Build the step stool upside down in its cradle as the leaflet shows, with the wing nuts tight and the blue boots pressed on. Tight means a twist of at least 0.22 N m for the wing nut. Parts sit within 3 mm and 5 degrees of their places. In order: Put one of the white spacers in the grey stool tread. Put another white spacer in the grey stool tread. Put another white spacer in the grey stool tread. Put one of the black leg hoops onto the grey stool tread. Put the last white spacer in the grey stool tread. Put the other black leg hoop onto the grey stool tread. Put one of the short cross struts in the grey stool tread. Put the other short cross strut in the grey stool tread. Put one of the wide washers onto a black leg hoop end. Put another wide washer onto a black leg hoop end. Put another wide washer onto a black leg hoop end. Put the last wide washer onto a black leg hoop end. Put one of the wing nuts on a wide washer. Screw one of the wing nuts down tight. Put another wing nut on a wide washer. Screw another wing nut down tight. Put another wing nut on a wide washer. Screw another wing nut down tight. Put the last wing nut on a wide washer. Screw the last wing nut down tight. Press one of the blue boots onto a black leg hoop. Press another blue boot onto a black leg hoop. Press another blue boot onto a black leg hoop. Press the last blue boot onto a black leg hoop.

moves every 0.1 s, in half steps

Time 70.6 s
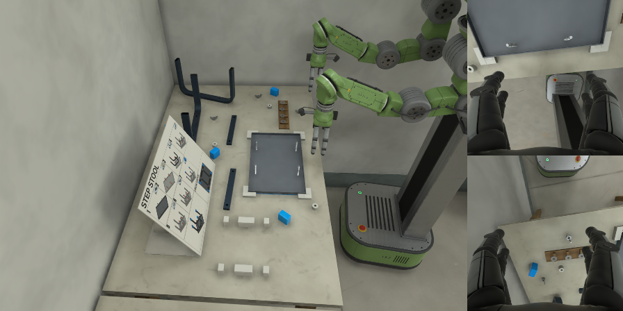C545 R590721589502600502479503402126t518426647i518574647m482574647r482426647e662686579 L576722485499600502521498598126t518574647i518426647m482426647r482574647e650680480

R502498500 L502498500t500499500i500501500m500501500r500499500
L501502486500510498500t500494500i500506500m500506500r500494500
L497508466498528496500t500488500i500512500m500512500r500488500
L490516445497544492500t500489500i500511500m500511500r500489500
L484520431495558490500t500491500i500511500m500511500r500489500
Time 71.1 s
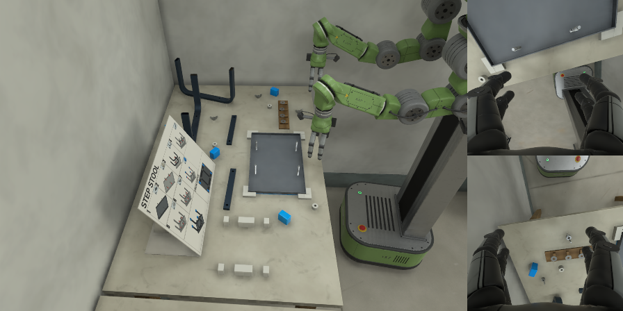C545 R590721589502600502479503402126t518426647i518574647m482574647r482426647e661686579 L574725476504600500543498590107t518562647i518438647m482438647r482562647e647681479

L484524421493564489500t500494500i500511500m500511500r500489500e467506485
L486526419491566491500t500495500i500511500m500511500r500489500e475504484
L490524421489568493500t500495500i500511500m500511500r500489500e481510485
L492520422487568493500t500493500i500511500m500511500r500489500
L492520422488566495500t500492500i500511500m500511500r500489500
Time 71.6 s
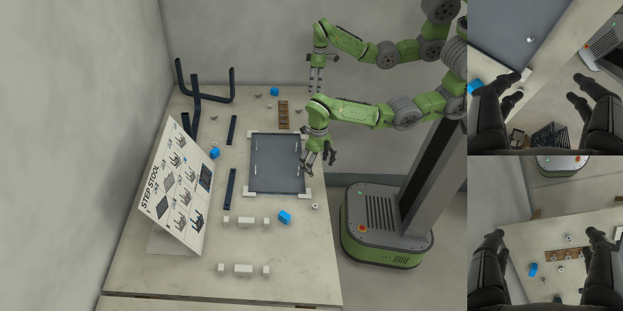C545 R590721589502600502479503402126t518426647i518574647m482574647r482426647e662686579 L569731455509599487588498548080t518552647i518455647m482455647r482545647e641683475

L490522421486566497500t500492500i500511500m500511500r500488500
L490522421486568497500t500491500i500512500m500512500r500488500
L490518421486568499500t500491500i500506500m500506500r500494500
L490516423484566501500t500492500i500505500m500505500r500495500
L486518427484564503500t500489500i500504500m500504500r500496500
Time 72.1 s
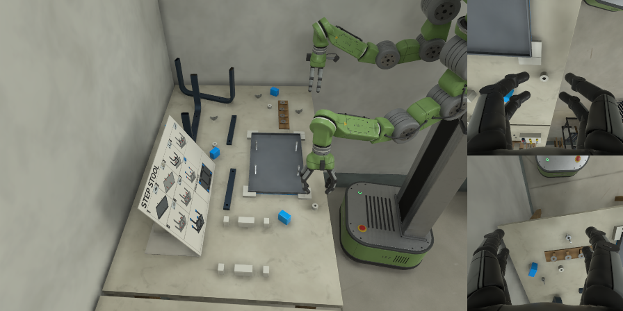C545 R590721589502600502479503402126t518426647i518574647m482574647r482426647e662686579 L565737435499596473599498490055t518538647i518467647m482467647r482533647e640694470

L489516439488554505500t500497500i500507499m500507499r500493499
L492512452490542505500t500487497i500522494m500522494r500479494
L498508470492528505500t500496500i500501500m500501500r500500499
L501504486496514502500t500498500i500494501m500494501r500506501
hold
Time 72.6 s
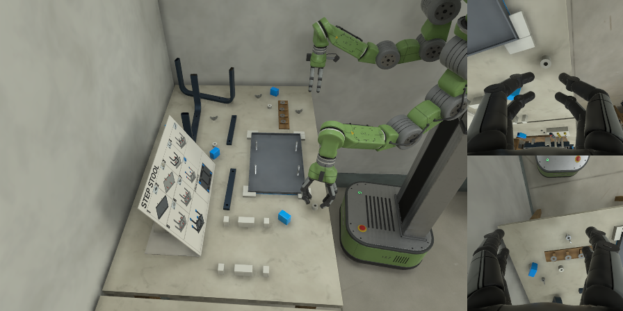C545 R590721589502600502479503402126t518426647i518574647m482574647r482426647e661686579 L563740426489595469593499462038t518529646i518475646m482475646r482525645e643699468

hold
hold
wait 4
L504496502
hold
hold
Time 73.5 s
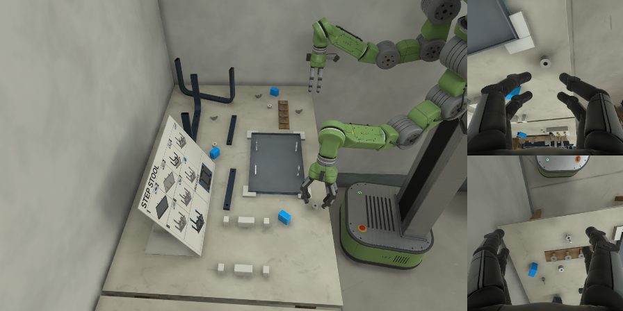C545 R590721589502600502479503402126t518426647i518574647m482574647r482426647e661686579 L563739426489594469593499463044t518530646i518470646m482470646r482530646e644700468

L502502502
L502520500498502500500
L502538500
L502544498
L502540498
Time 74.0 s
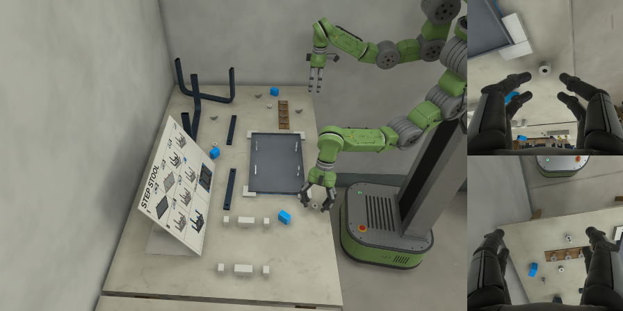C545 R590721589502600502479503402126t518426647i518574647m482574647r482426647e661686579 L563746425489594469592498462044t518530646i518470646m482470646r482530646e645701468

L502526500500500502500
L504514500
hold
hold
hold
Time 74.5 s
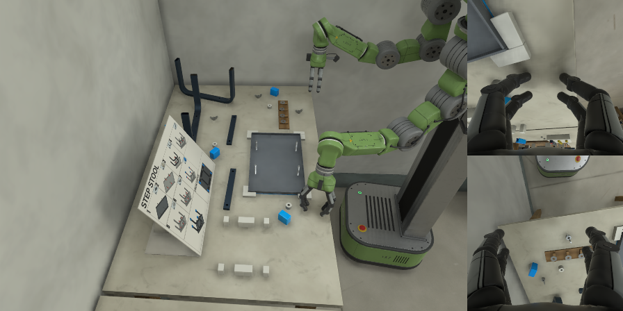C545 R590721589502600502479503402126t518426647i518574647m482574647r482426647e661686579 L563750425488594469592499462044t518530646i518470646m482470646r482530646e646703468

hold
L498480502
L492462503500504500500
L468458505500512500500
L444464508500522500500
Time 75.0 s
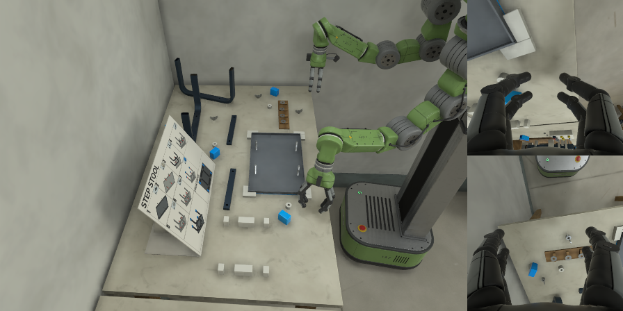C545 R590721589502600502479503402126t518426647i518574647m482574647r482426647e661686579 L560745426487594469591499458044t518530646i518470646m482470646r482530646e643701468

L423474510500530500500
L412482509500532500500
L424486506500528500500
L446490504500520502500
L470494502500512502500
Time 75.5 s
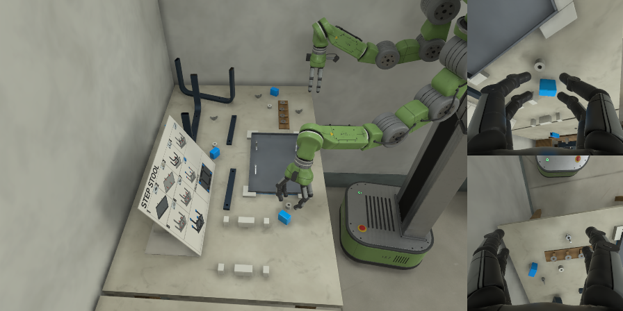C545 R590721589502600502479503402126t518426647i518574647m482574647r482426647e662686579 L540741428481594473578498438044t518530646i518470646m482470646r482530646e628693465

L488494503500506502500
hold
hold
hold
hold
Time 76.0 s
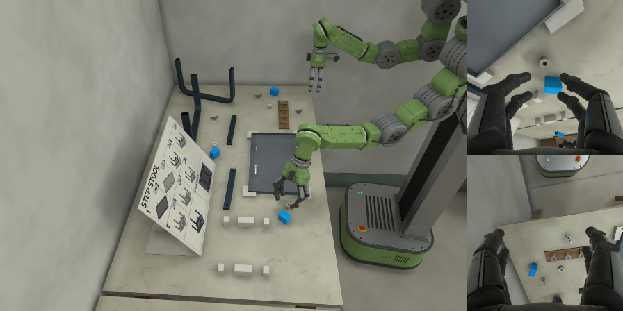C545 R590721589502600502479503402126t518426647i518574647m482574647r482426647e662686579 L538740428479594474576499436044t518530646i518470646m482470646r482530646e627693465

L502518502500496500500
L502536502498490500500
L504542504
L504536504
L504524502
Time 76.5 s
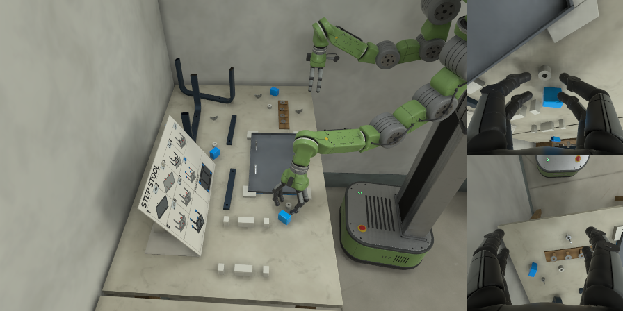C545 R590721589502600502479503402126t518426647i518574647m482574647r482426647e662686579 L538749428481594472579498439044t518530646i518470646m482470646r482530646e628694465

L502512500
L502504500
hold
hold
Lt500498500i500502500m500502500r500498500
Lt500492500i500508500m500508500r500492500
